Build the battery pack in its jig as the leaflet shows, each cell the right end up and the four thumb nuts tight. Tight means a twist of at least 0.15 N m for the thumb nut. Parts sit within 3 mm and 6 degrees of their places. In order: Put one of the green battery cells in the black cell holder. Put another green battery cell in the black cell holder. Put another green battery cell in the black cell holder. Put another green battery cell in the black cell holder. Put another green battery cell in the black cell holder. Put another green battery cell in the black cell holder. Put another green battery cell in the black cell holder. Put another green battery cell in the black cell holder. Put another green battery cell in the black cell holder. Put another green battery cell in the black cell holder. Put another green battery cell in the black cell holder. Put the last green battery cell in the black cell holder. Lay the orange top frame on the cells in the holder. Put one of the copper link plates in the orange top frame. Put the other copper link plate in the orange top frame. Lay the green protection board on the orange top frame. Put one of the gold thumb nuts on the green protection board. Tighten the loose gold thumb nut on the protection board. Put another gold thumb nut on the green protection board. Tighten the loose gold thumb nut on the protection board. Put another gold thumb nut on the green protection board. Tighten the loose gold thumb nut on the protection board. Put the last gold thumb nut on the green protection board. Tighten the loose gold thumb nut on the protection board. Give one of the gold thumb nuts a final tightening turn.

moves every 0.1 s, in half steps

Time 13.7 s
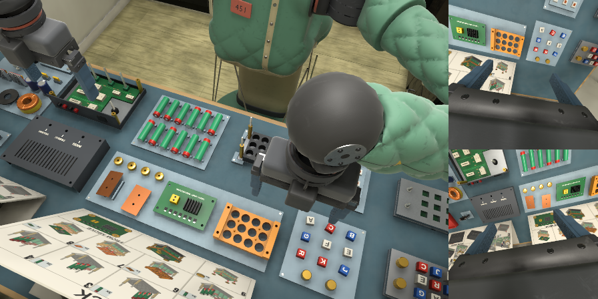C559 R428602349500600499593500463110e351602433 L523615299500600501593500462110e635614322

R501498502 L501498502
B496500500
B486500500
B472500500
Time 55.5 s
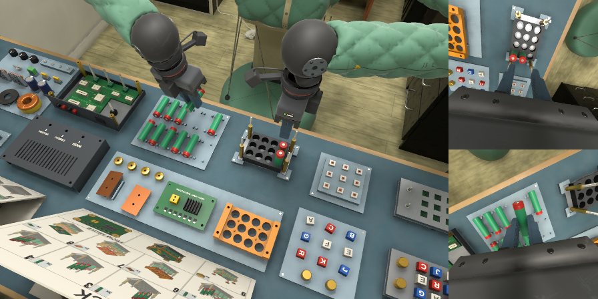C559 R478650379527596507581482445017e386577473 L531640351499600499537501593032e654600374

R515464494511520472500 L499466503
R515466494511520472500 L499468503
R516470492511520472500e492530495 L501468502
R518472491511520472500 L501470502
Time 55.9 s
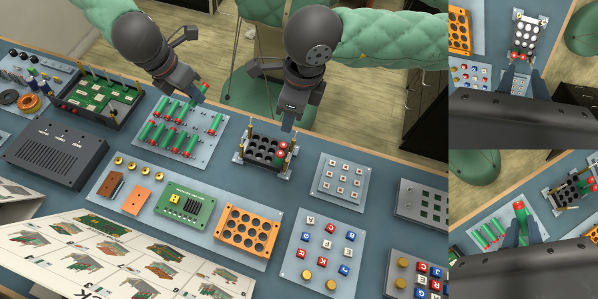C559 R482644377546588509568472432017e383582474 L531634351499600499537501593032e654597374

R522478490513522472500 L501472502
R522486492512522470500 L501478502
R524488491510522471500 L501480502
R524490491510522471500 L499480503
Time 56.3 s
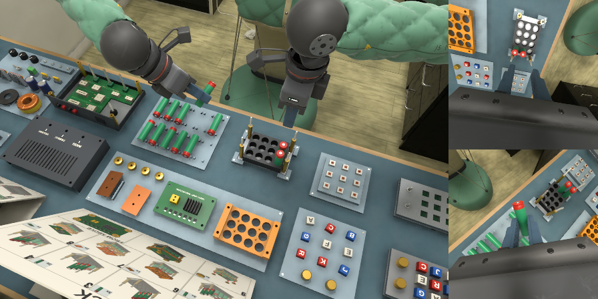C559 R486641375564576508550467420017e380589475 L531629351499600500537501593032e653596375

R527488488512522470500 L496482506
R527488488512522470500e495544491 L492488507
R529486487512522470500 L486492507
R529486487510522471500 L482494509
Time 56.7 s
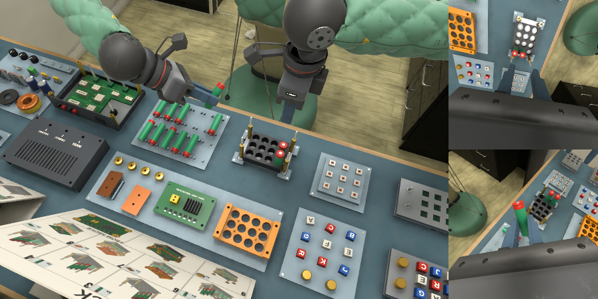C559 R492639372579561503529466411017e378596475 L529627352499600499537501593032e652595374

R530488484512522470500 L478492510
R530488484512522470500 L476492511
R529490485511522472500 L476492511e469494492
R529488485511522472500e497548493 L477494513
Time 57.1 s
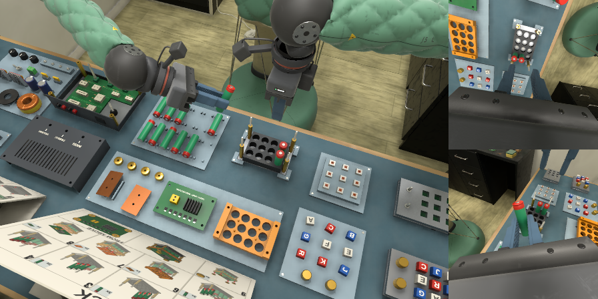C559 R498638368590543494508471405017e377606475 L525626354499600499537501593032e647593373

R529488485511522472500 L477494513
R528488483511522472500 L479494512
R529492485511520472500 L478498510
R526488484509520473500 L481494507
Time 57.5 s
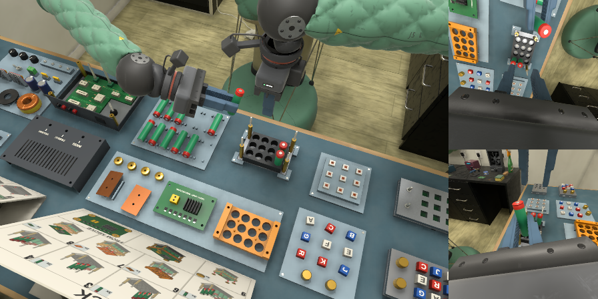C559 R504636365595526483488479403017e376614474 L520626356499600499537501593032e643591372

R526488484507520474500 L486494507
R527488486508518476500 L490494508
R527490488509518478500
R525490486509516478500e510552486
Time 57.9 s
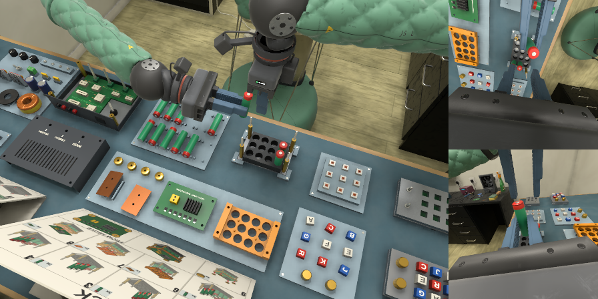C559 R510634361595511472473489404017e376624473 L518625356499600499537501593032e641591371

R525492486509516478500
R527494488508514480500
R527492492504510488500
R523496493
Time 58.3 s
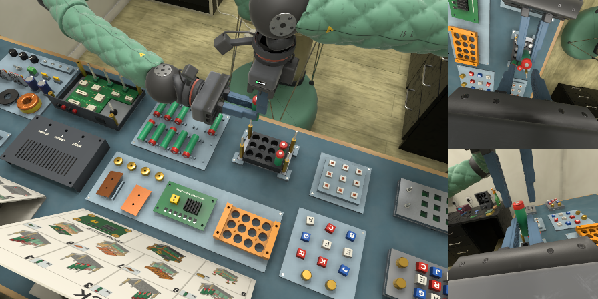C559 R515633359593501463463498407017e378632471 L518625356499600499537501593032e641591371

R519498495
R518500496
R510498498
hold
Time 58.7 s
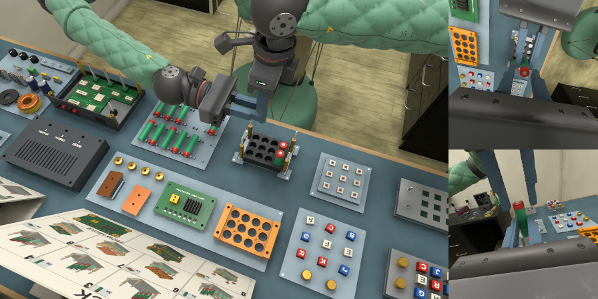C559 R519634357593501462462499407017e380633468 L518625356499600499537501593032e641591371

hold
hold
L500498504
L500498506500500500468
L500498506
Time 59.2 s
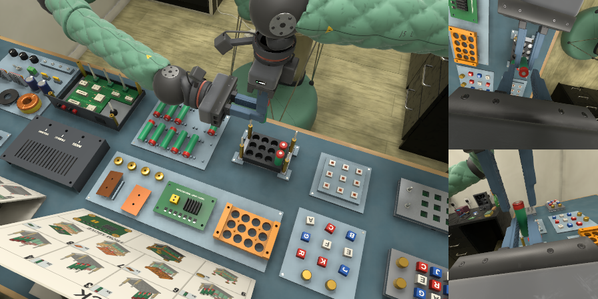C559 R519633357593501462462499407017e380633468 L518625357499600500537501593022e641592371

hold
hold
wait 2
R501496502500500500514
R501496502500500500506
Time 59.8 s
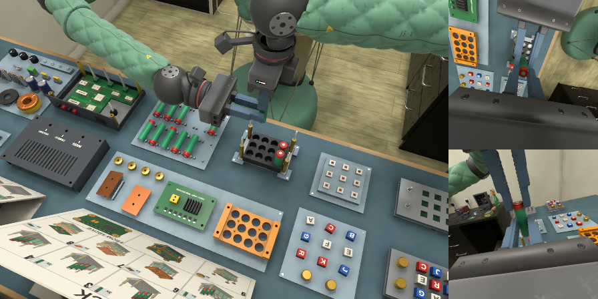C559 R519633357593501462462499407029e380633468 L518625357499600500537501593017e641592371

hold
R501498502
hold
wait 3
R491496505
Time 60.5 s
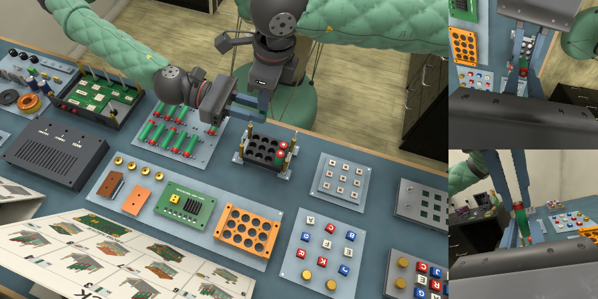C559 R519633357593501462462499407023e380633468 L518626357499600500537501593017e641592371

R482496509 L501498502
R473498512 L508498504
R470498516499498503500 L516500503
R466500517496494508500 L529502502
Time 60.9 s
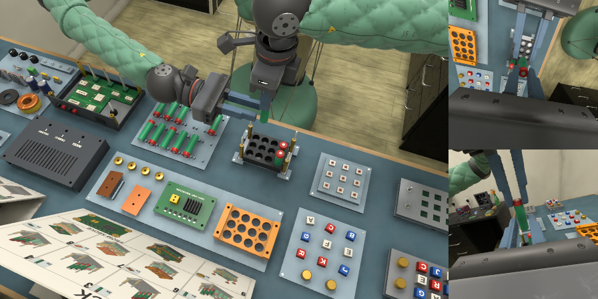C559 R514634359593501463463498407023e378633472 L519626357499600499537501593017e643592372

R468498518493488515500 L534504500
R474500516492484520500 L540504500
R477500513491484521500e499454498 L539506502
R476504511491484522500 L539508501
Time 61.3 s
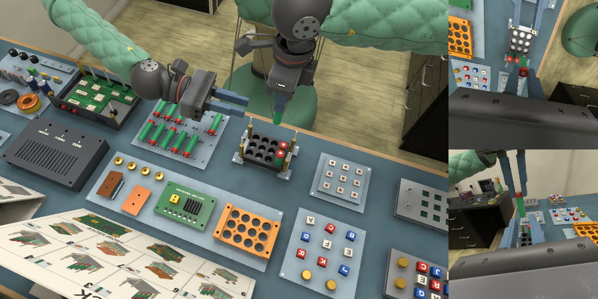C559 R508634362595511472473489404023e375624475 L527628357499600499537501593017e650594374

R474504510490482525500 L534508500
R472504511490480525500 L528508500e519508506
R474506512490480525500 L520508503
R473506508488480526500 L511512502
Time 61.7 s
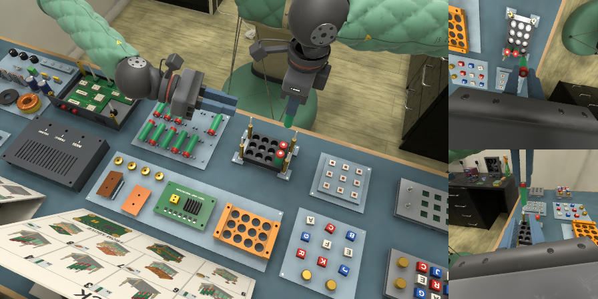C559 R502636364595526483488479403023e376615475 L533630357499600499537501593017e656595376

R473506508489480528500 L505518502
R472508506489480528500 L501522502
R473506508490478529500 L501524502
R474506505490478529500 L499526503
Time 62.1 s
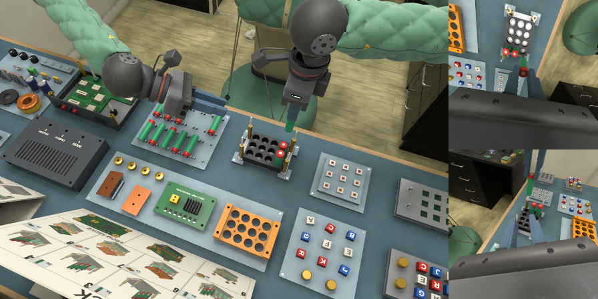C559 R496638364590543494508470405023e378607473 L534635356499600500537501593017e657598376

R474506505487478528500 L499528503
R474508503487478528500e519466478 L499528503
R472508504488478530500 L499530503
R476506505488478530500 L501528502
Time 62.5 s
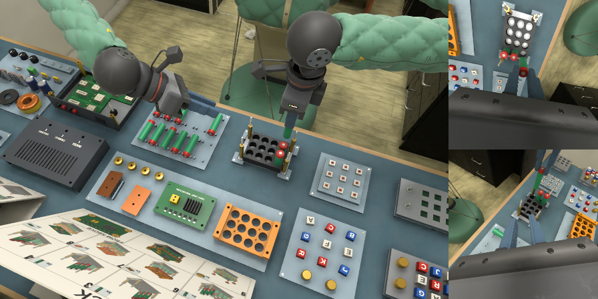C559 R491640365580560503529466411023e381598471 L533641356499600500537501593017e657600375

R476508505488478530500 L501530502
R477508502488478530500 L499526503
R475508501488478530500 L500524504
R478510500488478530500 L501520504
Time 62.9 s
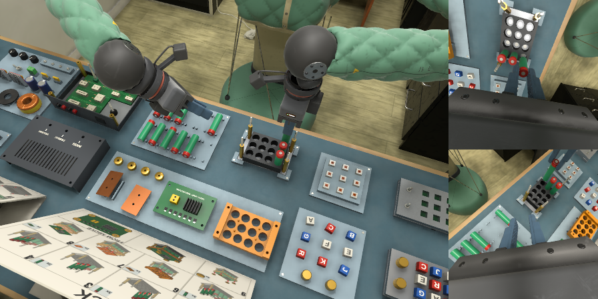C559 R486642365564576508550466420023e384591468 L533648357499600500537501593017e658604375

R482514498488478530500e530472472 L501516504
R484518497487478528500 L499512503
R483520496489478528500 L499508503
R481522494489480528500 L498504501
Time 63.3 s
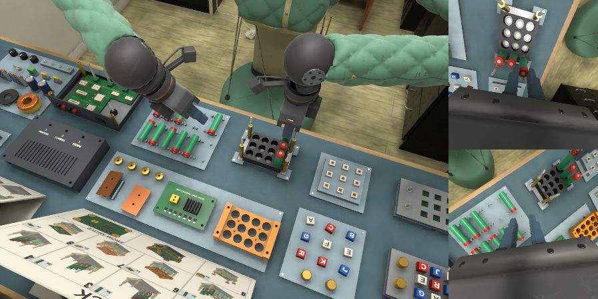C559 R482646363546588510568472432023e389585465 L534651357499600500537501593017e658606375

R482524492489480528500 L499502503
R482526492489480528500e528482472 L499502503
R482526492488482526500 L499500503
R485524493488482526500
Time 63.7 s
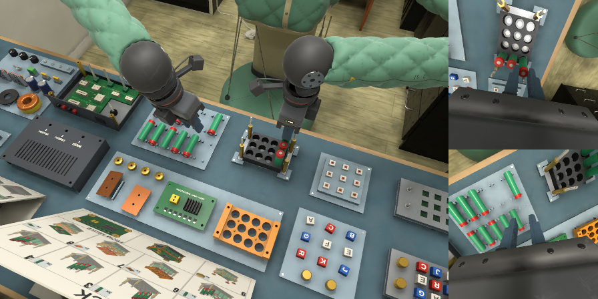C559 R479651361527596507581481445023e394579461 L534652357499600500537501593017e658606375

R485528495490482525500
R487526494489482523500
R487526494491484521500
R487524494491486521500
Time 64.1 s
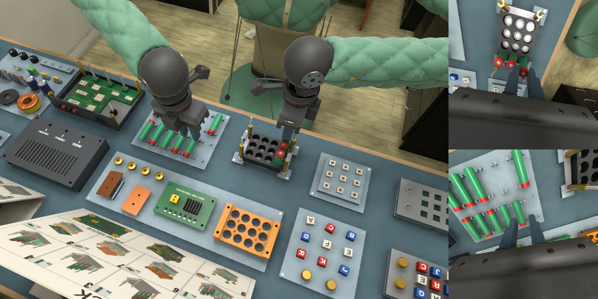C559 R476658359510599503590492457023e397577458 L534653357499600500537501593017e658606375

R488524496492486520500e522494479
R494522500494490513500
R496522501 L499498503
R497522503
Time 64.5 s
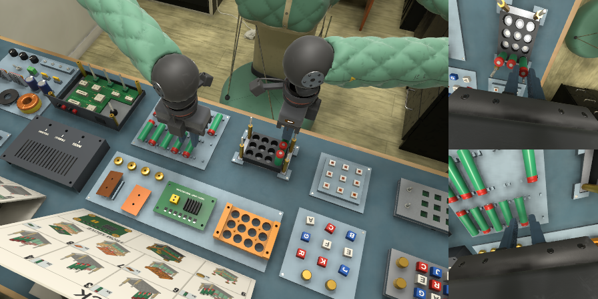C559 R475663358501600499593499463023e400576457 L534653357499600500537501593017e658606375

R497522503
R499520503 L499496503
R501518502
R501516502
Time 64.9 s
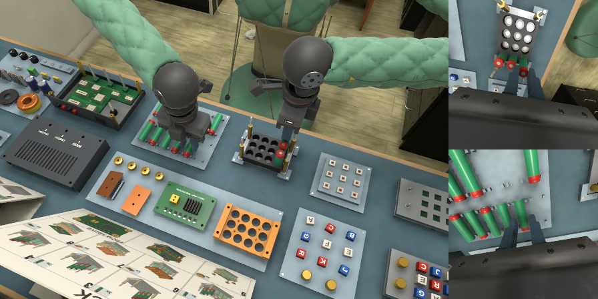C559 R474668358501600499593499463023e399578456 L533653357499600500537501593017e658606375

R501514502
R501512504e508514486
R500510504
R499504503
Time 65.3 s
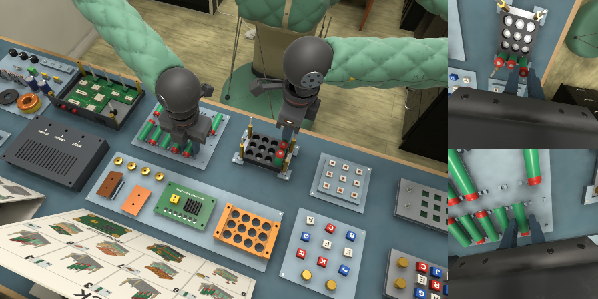C559 R475671358501600499593499463023e400579455 L534653357499600500537501593017e658606375

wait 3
R499496503
R497496503
R496494501
hold
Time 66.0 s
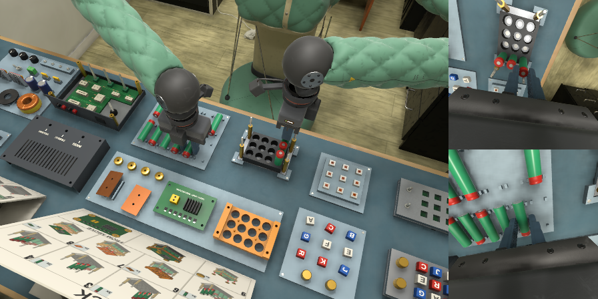C559 R474671358501600499593499463023e399579455 L533653357499600500537501593017e658606375

L499500503
L499502503
L499504503
L499504503
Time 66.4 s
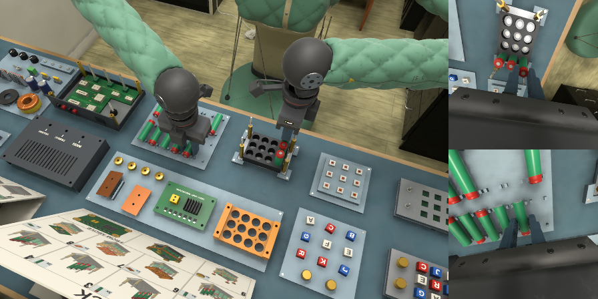C559 R474671358501600499593499463023e399579455 L533654357499600500537501593017e658606375

L499504503
hold
hold
L501498502
hold
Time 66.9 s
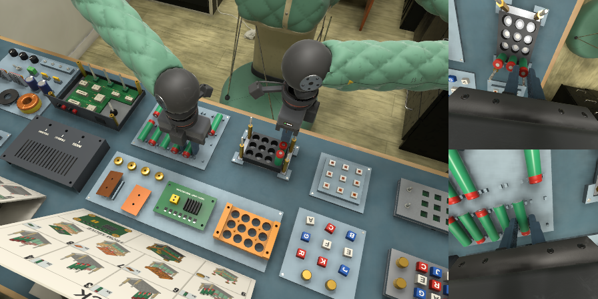C559 R474671358501600499593499463023e399579455 L533655356499600499537501593017e658607375

hold
R499496503500500500477 L499496503500500500515
L499496503499500498507
Le490498495
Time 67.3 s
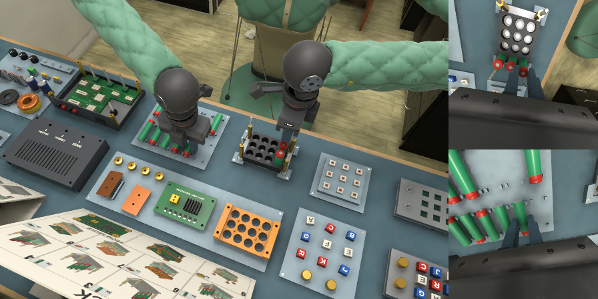C559 R474671358501600499593499463017e399579455 L533655356499600500537501593017e658607375

hold
hold
hold
hold
hold
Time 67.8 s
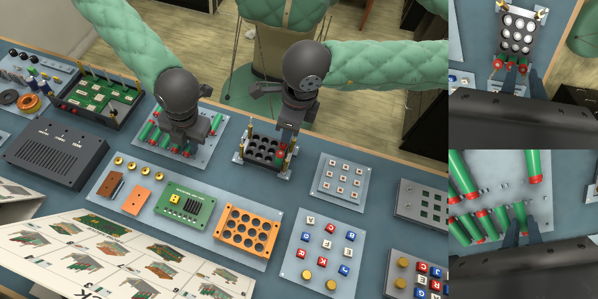C559 R474671358501600499593499463017e400579455 L534655356500600499537501593024e658606375

R499486503 L499490503
R499474503 L499482503
R499462503 L499474503
R501456504499502498500 L499470503
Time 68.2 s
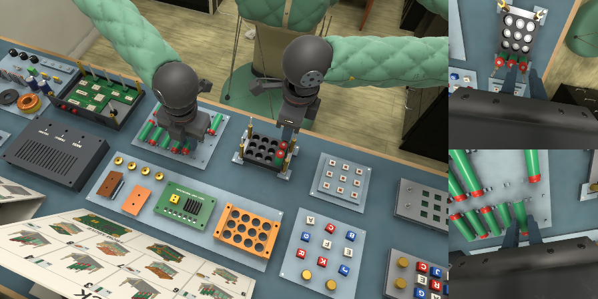C559 R474666358501600499593499463017e399577456 L534651356500600499537501593024e658605375

R506454504504506492500 L499468503
R509458507507512485500e496508501 L499466503
R512460510509514479500 L499466503
R513460512509516478500 L499466503500500500508
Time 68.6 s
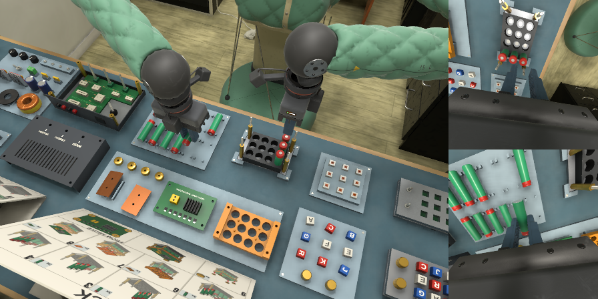C559 R476658360512599503589491455017e398577458 L534645356500600499537501593024e657603375

R516458513509516478500 L499468503e491488499
R516458513509518478500 L498470501
R520458514510518475500 L498470501
R522462513512518474500e488522502 L497468499
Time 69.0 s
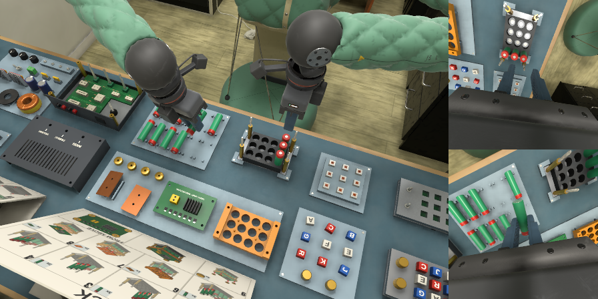C559 R480650362529595508580480443017e394579461 L533639356499600499537501593032e657600375

R521464511511520472500 L497466499
R519466512511520472500 L497468499
R519470512511520472500 L497472499
R521474509511522472500 L497472497
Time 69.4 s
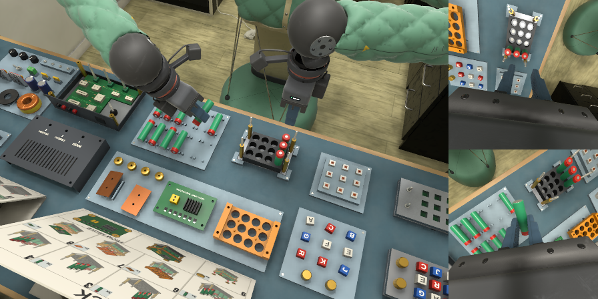C559 R484644364548587510566471430017e390583464 L533633355499600499537501593032e656597375

R522478507511522472500 L497474497
R524484506512522470500 L497474497
R525486504512522470500e484544502 L497476497
R524488502512522470500 L497478497
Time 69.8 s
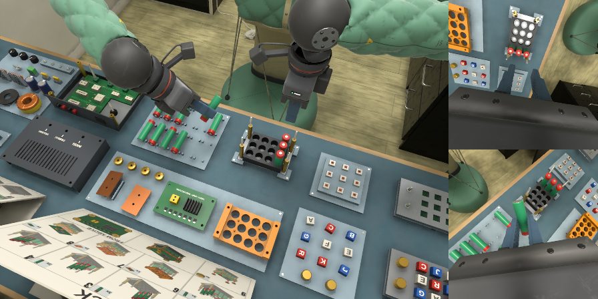C559 R489641364566575508547467418017e386590467 L532629354500600499537501593032e655596375

R526486501512522470500 L494484500
R524488502512522470500 L491490504
R524486502510522471500 L484492504
R526488501510522471500e488546502 L481492505
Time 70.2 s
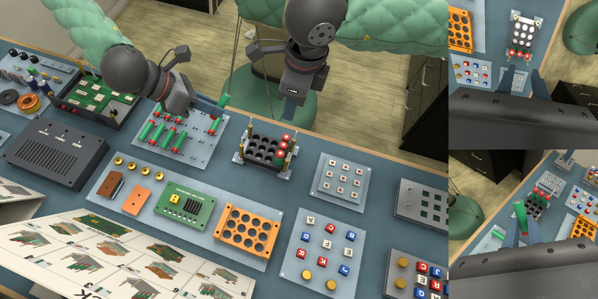C559 R495639364581559502526466410017e382598469 L530627354499600499537501593032e653594375

R527486498512522470500 L476494509
R525488499512522470500 L476494509
R525490499510522471500 L474494510
R525488497510522471500 L472492511
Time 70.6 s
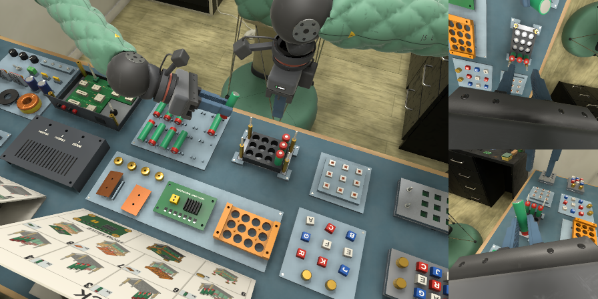C559 R500637364591541492505471404017e379606471 L525627355500600499537501593032e648593373

R526488497511520472500 L474492510
R526486497511520472500 L478494508
R528490496511520472500e497550499 L479494508
R526490495509520473500 L479496508e474498493
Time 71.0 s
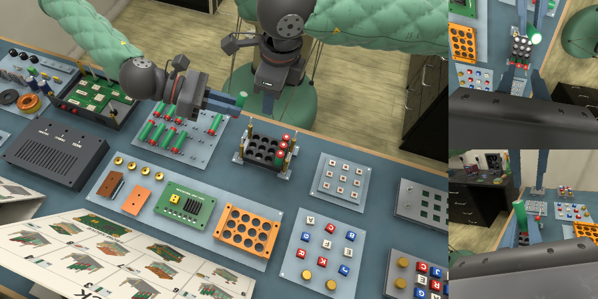C559 R506636362595524482486480403017e377615473 L520626357500600499537501593032e644593372

R523490493510520475500 L484496504
R523488493508518476500 L488494502
R523492493509518478500
R522492492509516478500 L497498503
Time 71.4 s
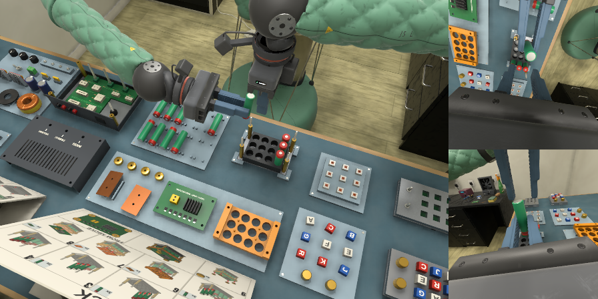C559 R511634361595510470471491405017e377624473 L518626357500600499537501593032e641591371

R522490490509516478500
R522494492508514480500
R524494491504510488500 L501496502
R526494490
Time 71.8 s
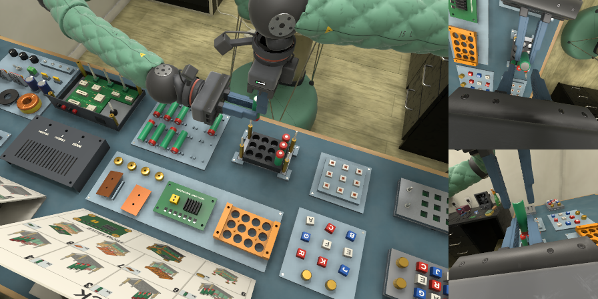C559 R515633358593501463463499407017e378633471 L518626357500600499537501593032e641591371

R522496492
R518496496
R510496498
hold
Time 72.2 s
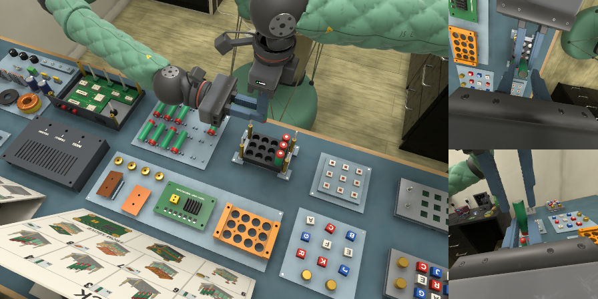C559 R519633357593501462462499407017e380633468 L518626357500600499537501593032e641591371

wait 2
L498496501
L500494500500500500468
hold
L501496502
